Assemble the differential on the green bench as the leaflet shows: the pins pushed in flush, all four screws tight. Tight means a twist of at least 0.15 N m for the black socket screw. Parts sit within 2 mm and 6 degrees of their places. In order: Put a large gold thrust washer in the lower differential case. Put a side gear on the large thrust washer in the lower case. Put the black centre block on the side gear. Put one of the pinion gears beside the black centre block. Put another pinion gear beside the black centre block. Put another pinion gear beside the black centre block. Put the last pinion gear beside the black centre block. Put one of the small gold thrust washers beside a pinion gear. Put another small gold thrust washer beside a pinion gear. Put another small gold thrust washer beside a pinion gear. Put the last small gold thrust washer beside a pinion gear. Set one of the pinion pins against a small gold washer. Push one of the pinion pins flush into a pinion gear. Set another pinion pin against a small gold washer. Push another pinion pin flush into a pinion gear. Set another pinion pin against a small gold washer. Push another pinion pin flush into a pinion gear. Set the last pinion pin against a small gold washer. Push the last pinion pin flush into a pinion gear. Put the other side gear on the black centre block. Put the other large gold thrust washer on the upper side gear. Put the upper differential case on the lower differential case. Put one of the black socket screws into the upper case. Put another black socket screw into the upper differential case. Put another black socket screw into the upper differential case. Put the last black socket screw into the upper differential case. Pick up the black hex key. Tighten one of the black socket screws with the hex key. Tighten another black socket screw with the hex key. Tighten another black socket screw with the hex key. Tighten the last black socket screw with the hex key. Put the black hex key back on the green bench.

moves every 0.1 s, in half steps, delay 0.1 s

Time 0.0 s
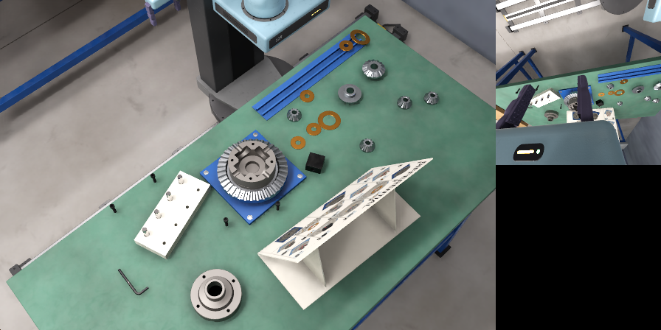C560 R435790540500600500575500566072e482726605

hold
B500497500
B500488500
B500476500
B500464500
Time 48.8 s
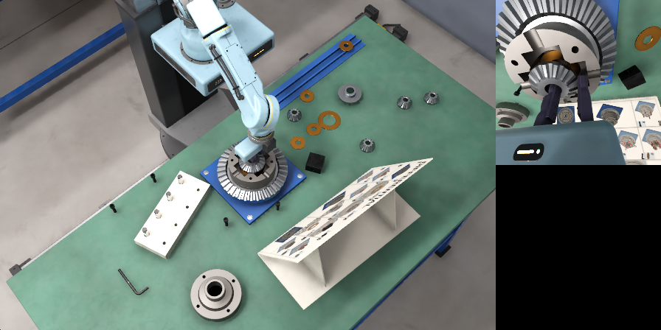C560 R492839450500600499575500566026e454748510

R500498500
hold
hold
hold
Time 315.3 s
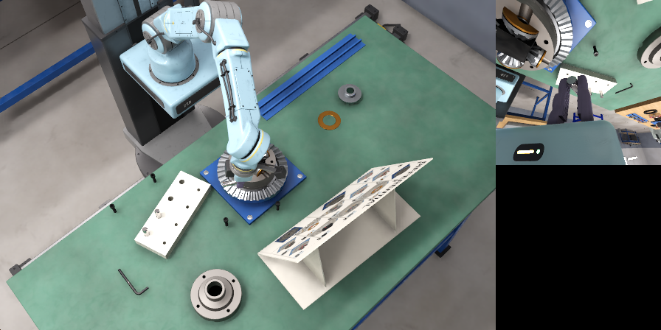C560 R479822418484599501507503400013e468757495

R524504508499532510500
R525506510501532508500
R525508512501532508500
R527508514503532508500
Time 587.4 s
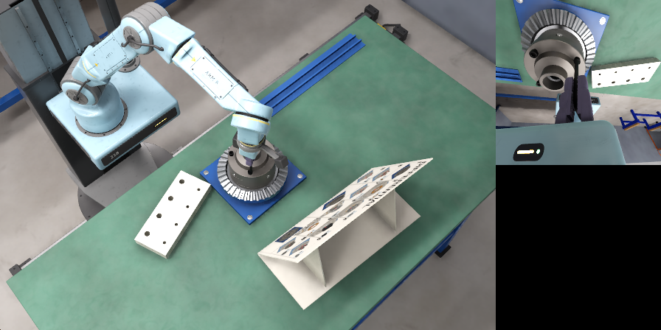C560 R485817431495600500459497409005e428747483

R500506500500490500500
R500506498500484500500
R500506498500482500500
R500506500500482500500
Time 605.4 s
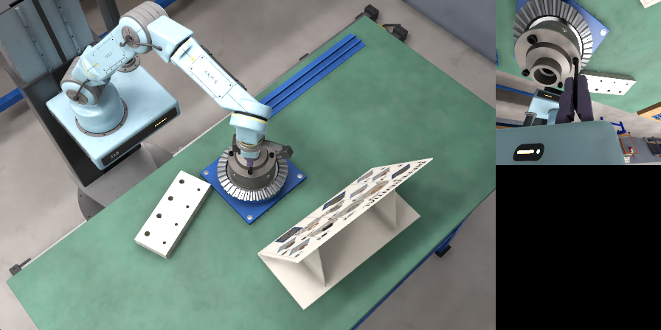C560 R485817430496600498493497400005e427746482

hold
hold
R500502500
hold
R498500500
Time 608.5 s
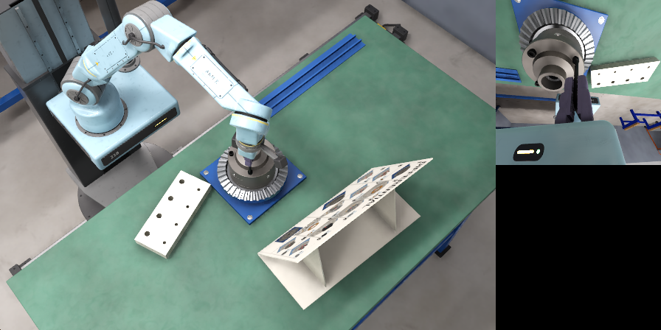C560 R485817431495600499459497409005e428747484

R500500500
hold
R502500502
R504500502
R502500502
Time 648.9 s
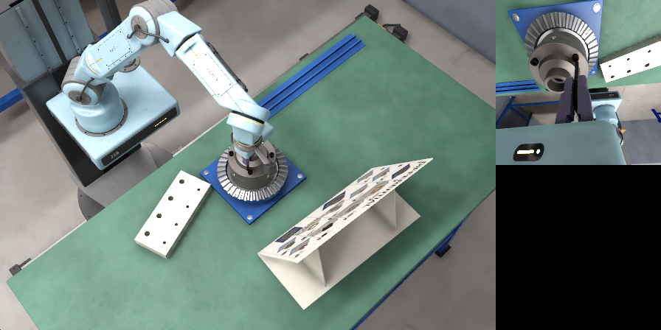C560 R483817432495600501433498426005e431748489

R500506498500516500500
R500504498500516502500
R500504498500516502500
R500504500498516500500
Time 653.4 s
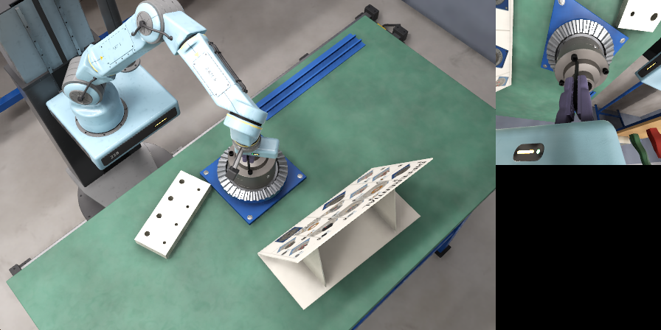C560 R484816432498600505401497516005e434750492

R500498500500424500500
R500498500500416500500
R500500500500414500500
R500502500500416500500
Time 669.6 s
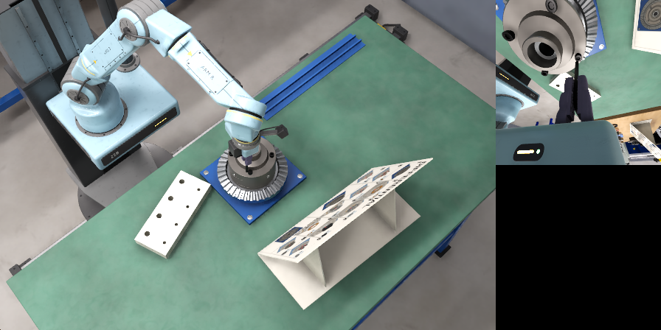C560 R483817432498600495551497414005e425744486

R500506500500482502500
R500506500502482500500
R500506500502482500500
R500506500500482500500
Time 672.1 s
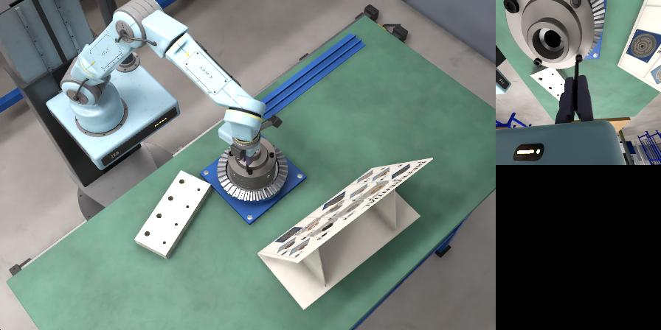C560 R484817432500600495577497437005e424743484

R500506500500512500500
R500506500500516502500
R500506498500518502500
R500506500500518500500
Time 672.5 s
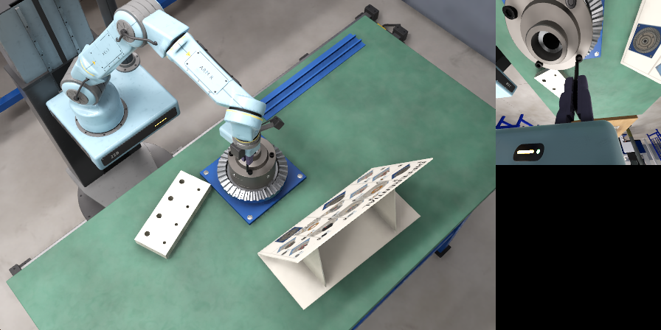C560 R484817432499600495570497429005e425744485

R500506500500518500500
R500506500500518500500
R500506500500520500500
R500506500500520500500
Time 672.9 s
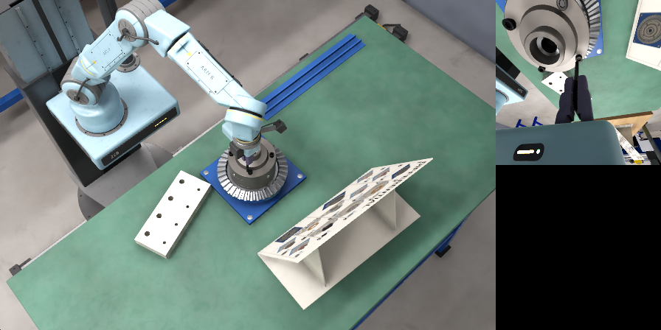C560 R484817432499600495561497421005e425744485

R500506498500518502500
R500506498500518502500
R500504500500518500500
R500504500500514500500
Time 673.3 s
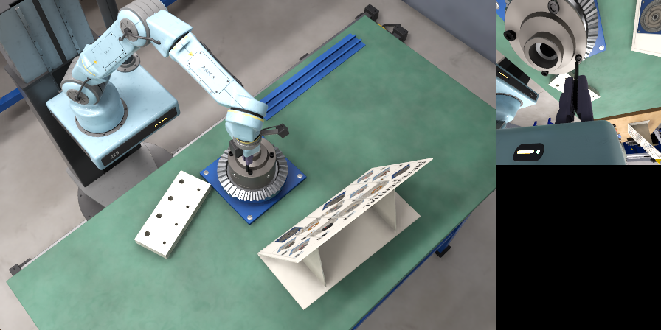C560 R484817432498600496548497412005e426745486

hold
R500502500
hold
R500500500
hold
R500500498
hold
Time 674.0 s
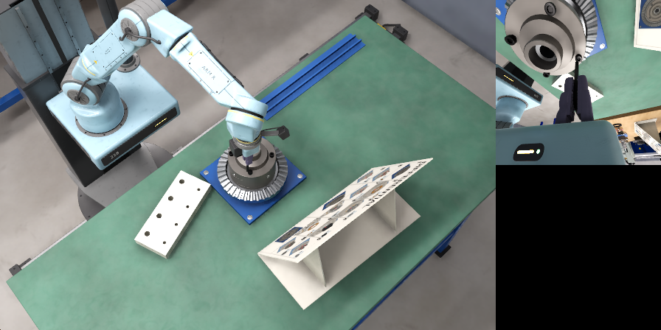C560 R484817432497600496545497411005e426745486

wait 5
R500502500
R502504498
R502506498
R500508500500496500500
R500506500500488500500
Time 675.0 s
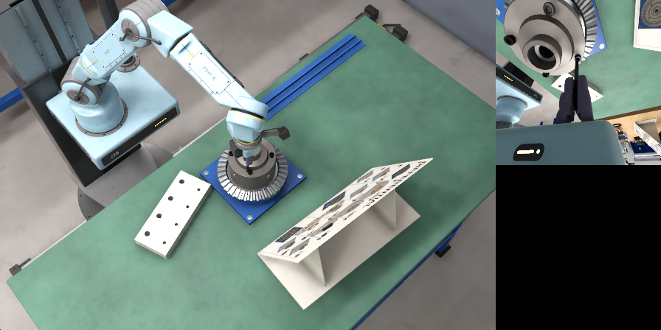C560 R484817431497600496545498411005e426745486

R500506500500484500500
R500506500500482500500
R500506500500482500500
R502506500500482502500
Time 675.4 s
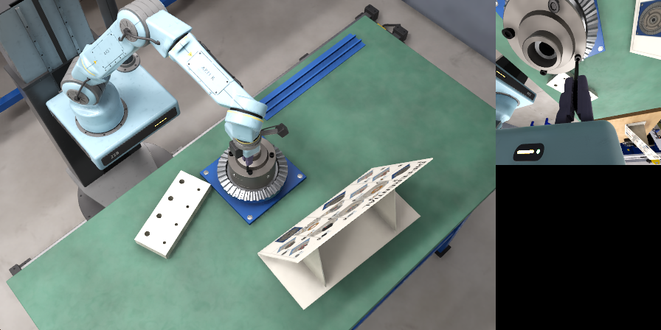C560 R484817431498600495556497417005e425744486

R502506500500482502500
R500504500500480500500
R500506500500480500500
R500506500500482500500
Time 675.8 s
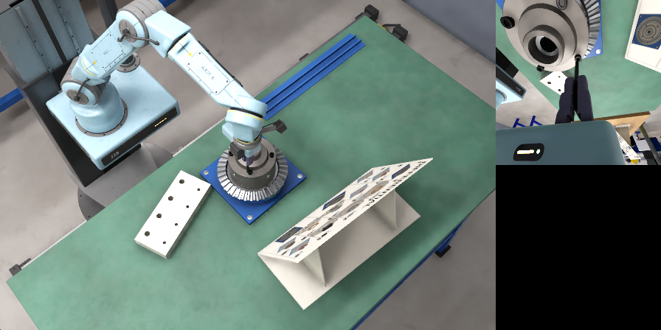C560 R484817431499600495567497426005e425744485

R500506500500482500500
R502506500502482500500
R502504500502486502500
hold
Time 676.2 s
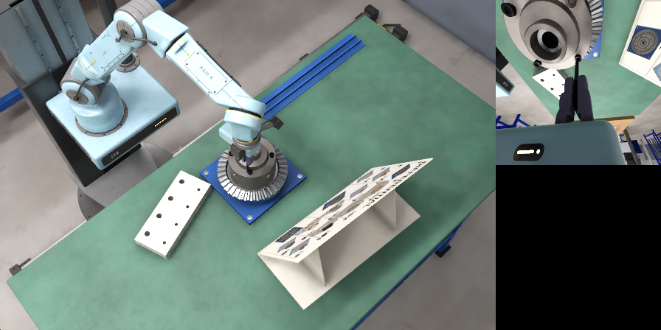C560 R484817431499600495576497435005e424744484

R502502500500498500500
hold
R500500500
R500500498
hold
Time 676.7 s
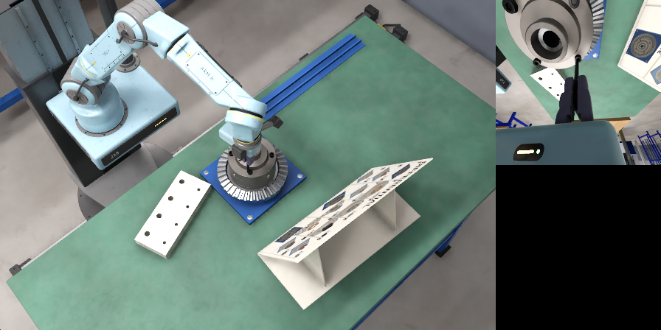C560 R484817431499600495577498436005e424744484

R502500498
hold
hold
hold
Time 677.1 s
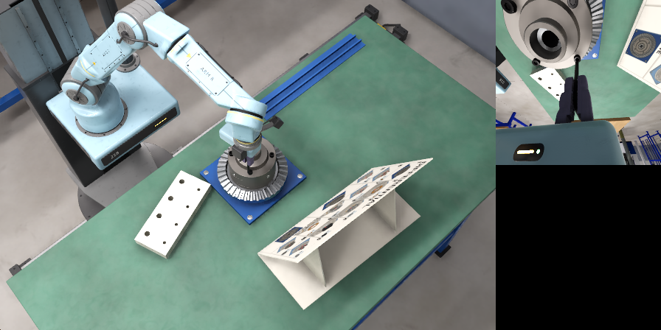C560 R484817431499600495577497436005e424744484

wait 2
R500504500
R500506500
R498508500
R498506500500504500500
R498506500500512500500
R502506498500516502500
R502506500500518502500
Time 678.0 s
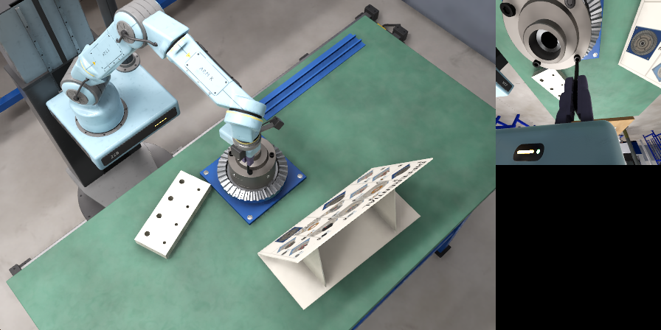C560 R484817431499600495572497431005e425744484

R500506500500518500500
R500506500500518500500
R500506500500518500500
R500506500500518500500
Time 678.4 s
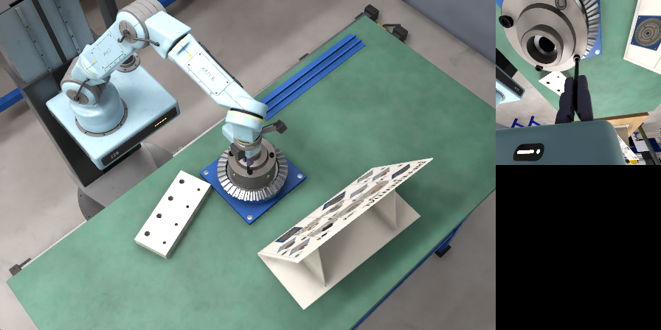C560 R484817431498600495562497422005e426745485

R500504500500520500500
R500506500500520500500
R500506500500518500500
R500506500500518500500
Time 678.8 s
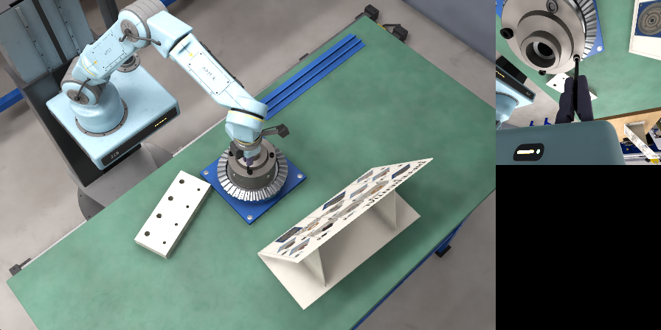C560 R484817431498600495550497414005e426745486

R500504500500514500500
hold
R500502500
hold
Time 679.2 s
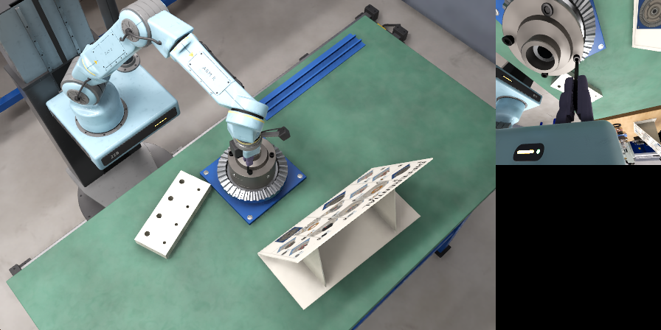C560 R484817431498600495545497411005e427745486

R500500500
hold
hold
R498500498
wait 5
R500502500
R500504502
R500506502
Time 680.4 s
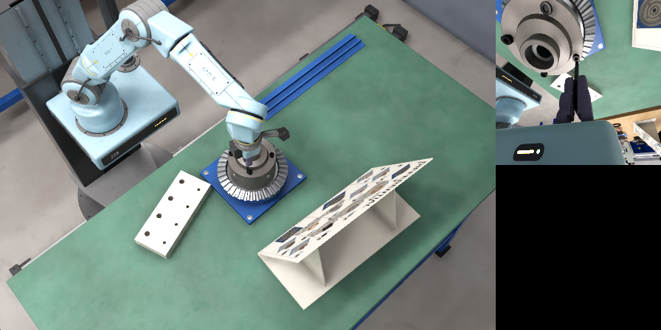C560 R484817431498600495545497411005e426745486

R500506500502496502500
R500506500502490502500
R500506500500484500500
R500506500500482500500
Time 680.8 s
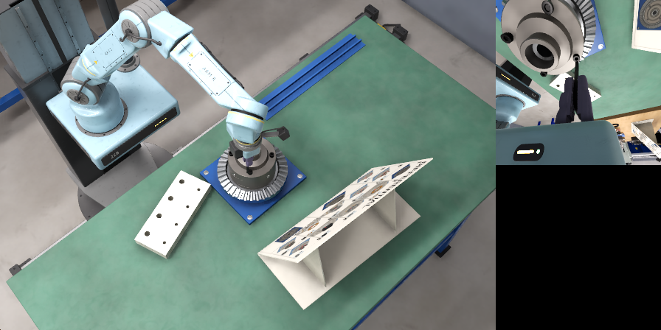C560 R484817431498600495550497413005e426745486

R500506500500482500500
R500506500500480500500
R500506500500480502500
R500506498502482502500
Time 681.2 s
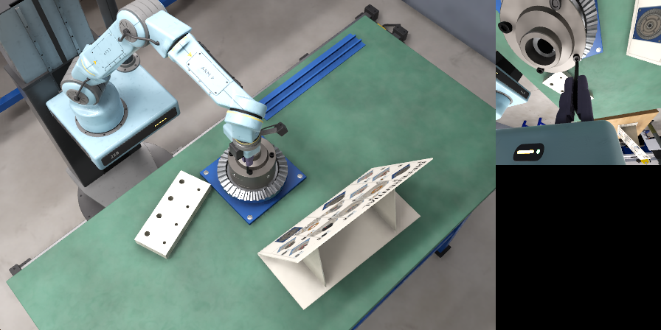C560 R484817431499600495562496421005e425745485

R500506498502482500500
R500506500500482500500
R500506502498482502500
R500506500500482502500
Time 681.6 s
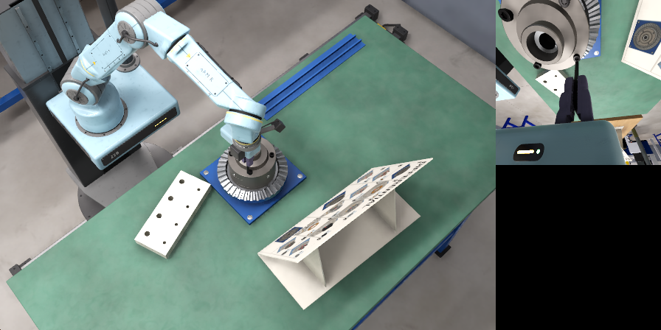C560 R484817431499600495572497430005e425744484

R500504498502486500500
R500504500500492500500
hold
R500502500
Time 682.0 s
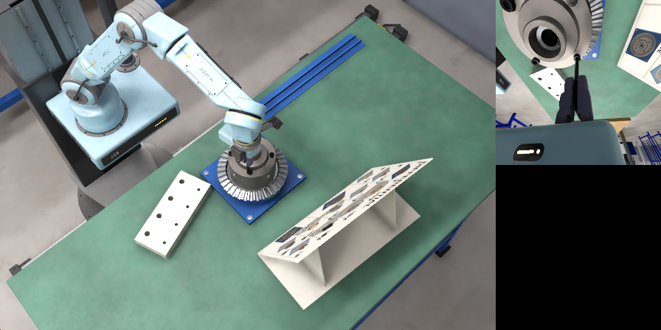C560 R484817431500600494577497437005e424744484

hold
R498500498
hold
R498500500
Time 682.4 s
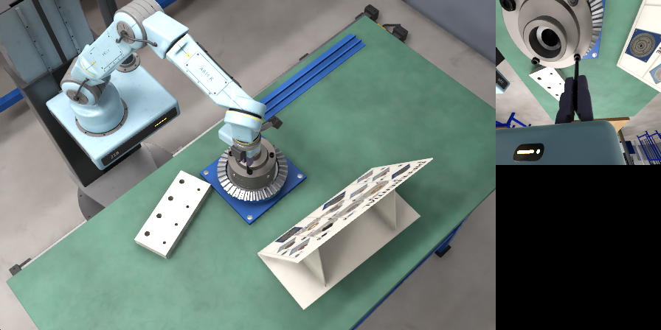C560 R484817431499600495577497437005e424744484

R498500500
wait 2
R500498500
R500500500
R500502500
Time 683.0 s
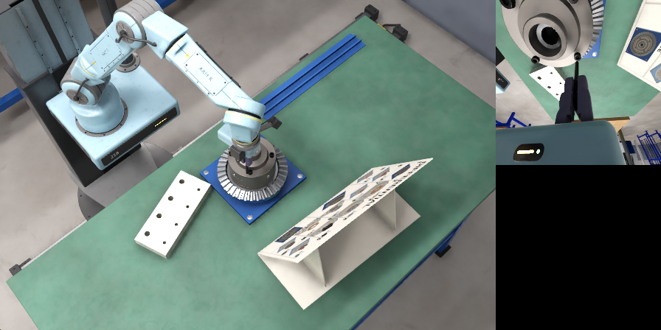C560 R483817431499600494577497437005e424744484

R500506500
R500506502
R500506502500504500500
R500504500500512500500
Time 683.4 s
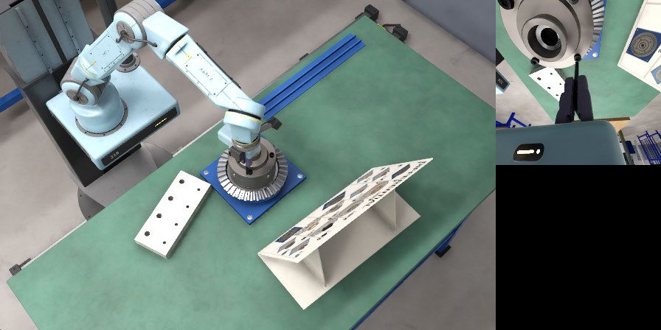C560 R483818431499600494577497436005e424744484

R500506498502518500500
R500506500500518500500
R500506500500518500500
R500500500500518500500
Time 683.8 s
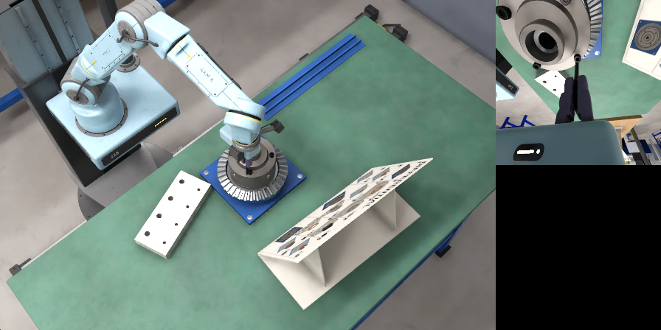C560 R483818431499600495567497426005e425744485

R500498500500518500500
R500498500500518500500
R500500500500518500500
R500500500500518500500
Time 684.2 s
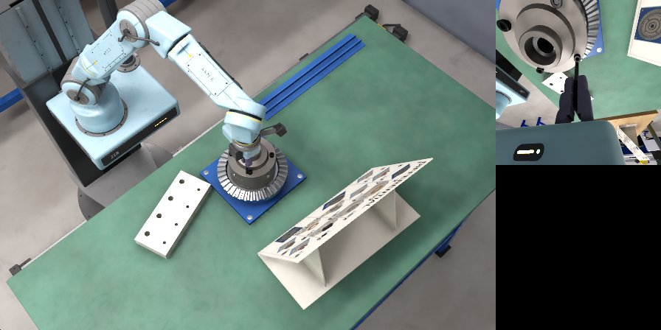C560 R483818431498600495556497417005e426745485

R500500502500518500500
R500500500500518500500
R500498500500514500500
R500494500
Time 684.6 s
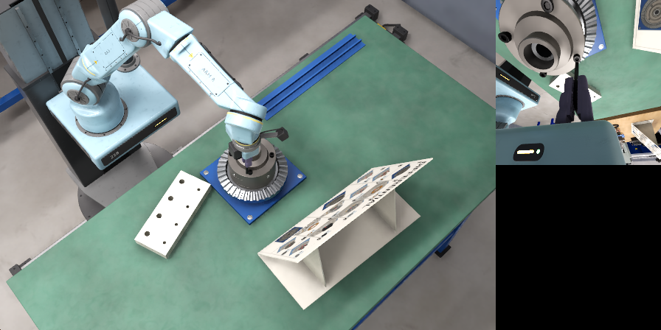C560 R483818431497600496546497411005e426745486

R500492500
R500494500
R500496500
hold
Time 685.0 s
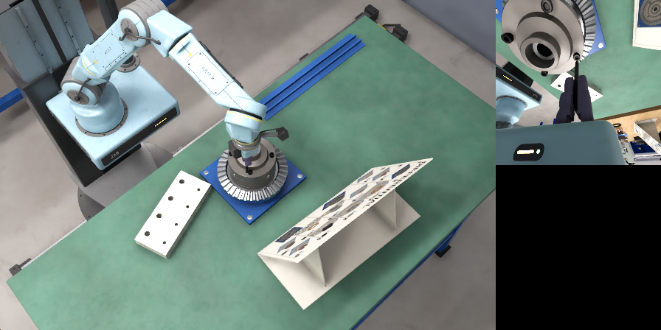C560 R483817431498600496545497411005e426745486

R498498500
hold
R498500500
hold
hold
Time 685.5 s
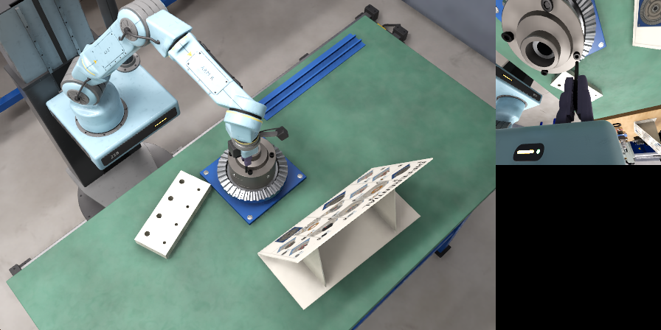C560 R483817431498600496545497411005e426745486

hold
R500502500
R500504500
R500504502
R500504502
R500504500500496500500
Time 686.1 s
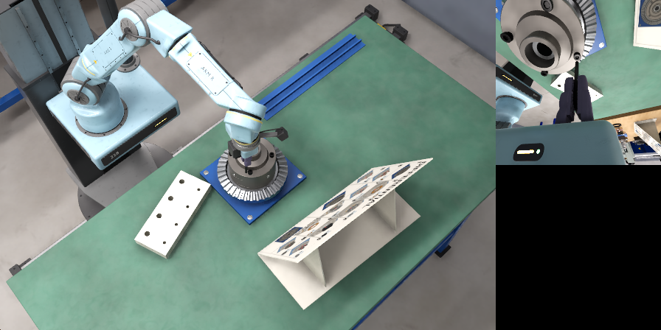C560 R483818431497600496545497411005e426745486

R500506498500490500500
R500506500500484500500
R500504500500482500500
R500504500500482500500
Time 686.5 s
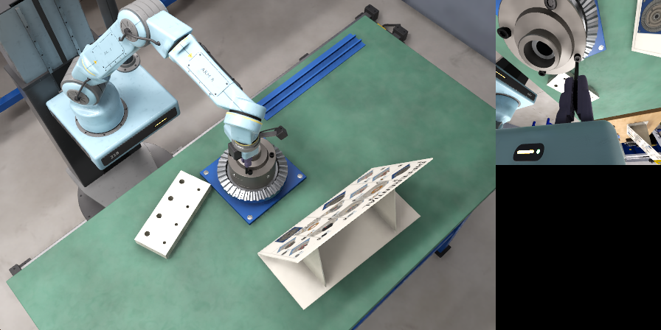C560 R483819431498600495553497415005e426745486

R500502500500482500500
R500500500500482500500
R500500500500482500500
R500500500500482500500
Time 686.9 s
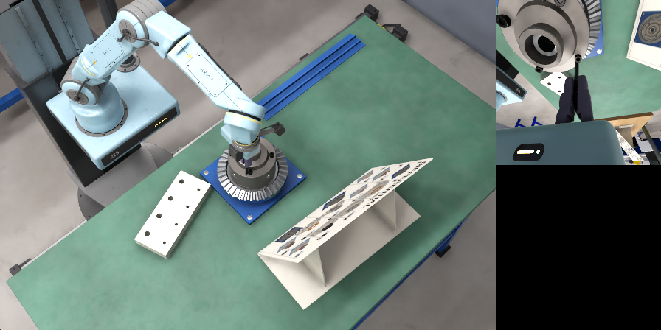C560 R483819431499600495566497425005e425744485

R500500500500482500500
R500500500500482500500
R500500500500482500500
R500498500500486500500
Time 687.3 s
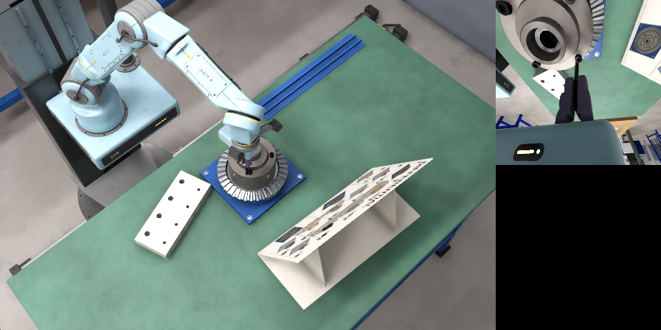C560 R483819431499600495575497434005e424744484

R500494500
R502490500
R500488500
R500492500
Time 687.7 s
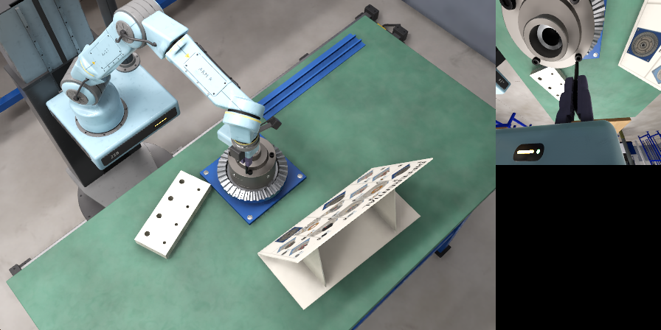C560 R483817431499600495577497436005e424744484

R500496500
hold
R500500502
hold
hold
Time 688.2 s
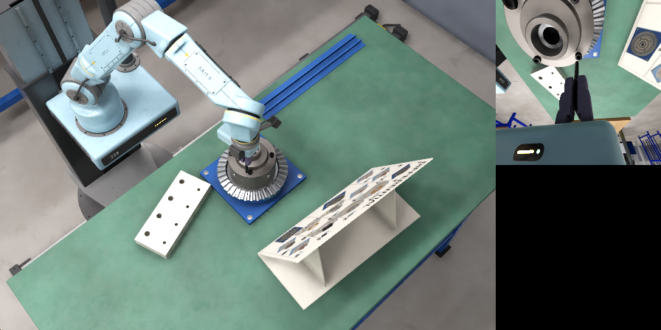C560 R483817431500600495577497436005e424743484

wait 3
R500504500
R500506500
R500506500
R498504502500504500500
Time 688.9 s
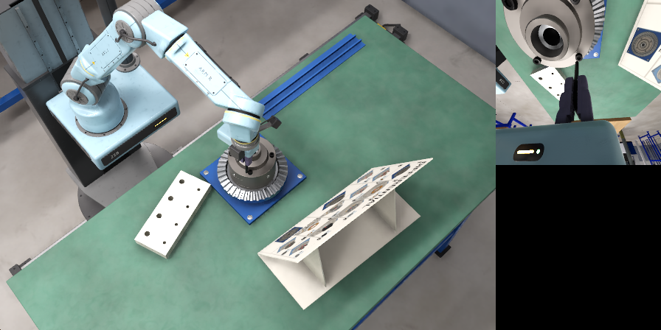C560 R483818431500600495577497436005e424744484

R498504502500510500500
R500504500500516500500
R500506500500518500500
R500506500500518500500
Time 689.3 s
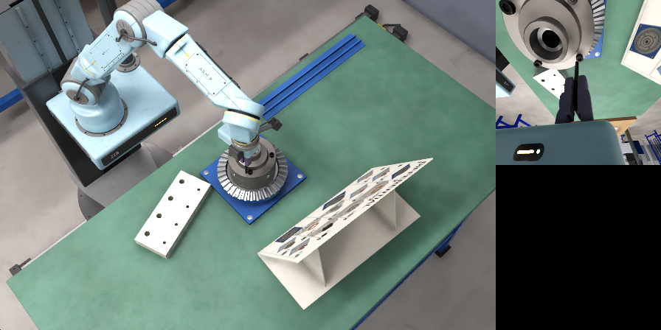C560 R483819431499600495572497431005e424744485

R500506500500518500500
R502506500500518502500
R500504500500518502500
R498498500500492498500
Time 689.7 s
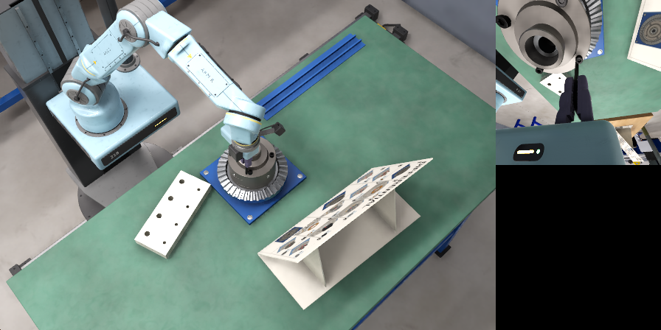C560 R483820431498600495560498420005e426745486

hold
hold
hold
hold
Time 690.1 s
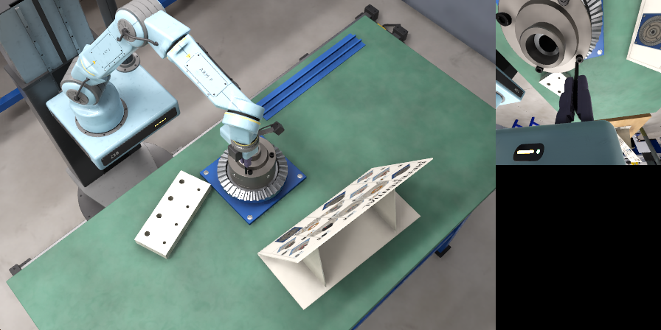C560 R483820431499600495564497424005e425744485

R500492500
R500486500
R500484500502500500500
R500486500
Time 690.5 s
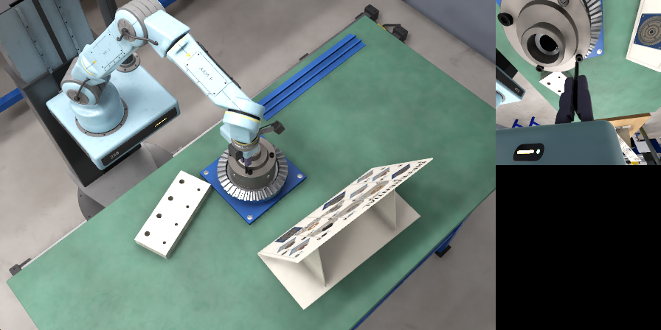C560 R483818431499600495565497424005e424744485

R506492498504500500500
R512496499504500498500
R514502497504500498500
R512502499504498500500
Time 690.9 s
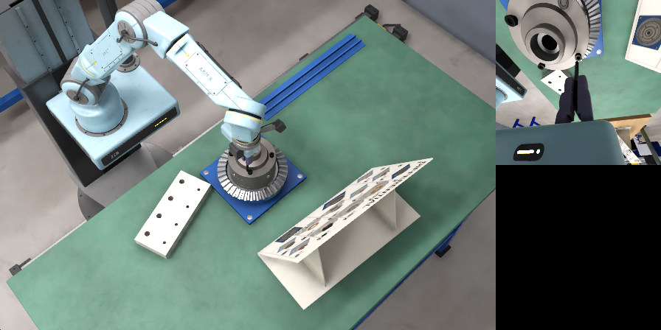C560 R484816431500600498564499423005e425745484

R508502499502488500500
R502500500500474500500
R500498500500456500500
R500500502500440500500
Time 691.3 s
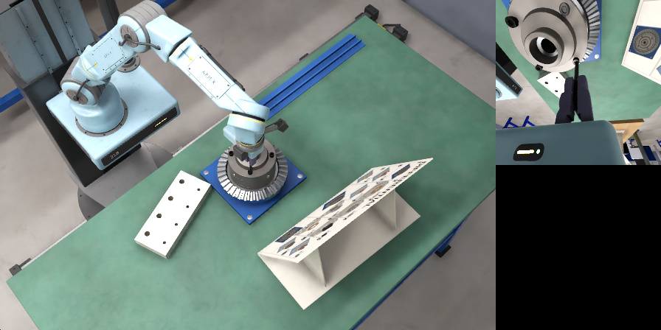C560 R486816431500600499575500434005e425745482

R500500502500428500500
R500498502500422500500
R500500502500420500500
R500502502500418500500
